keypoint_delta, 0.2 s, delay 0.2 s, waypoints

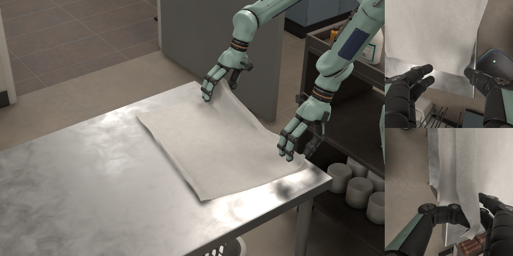R 97 1181 1907, -31 92 -22, -76 -38 -53, 12, tips 0 30 121, 15 71 178, -15 58 178. L 308 1136 1517, -32 92 -22, 75 39 53, 70, tips 0 47 177, 15 -46 178, -15 -46 178. Camera 1191, 0 57 82, 100 0 0

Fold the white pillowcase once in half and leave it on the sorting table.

R498499501500499498507503502t500501502i500500500 L507485505504502503497499498t500501500i500499500m500500500
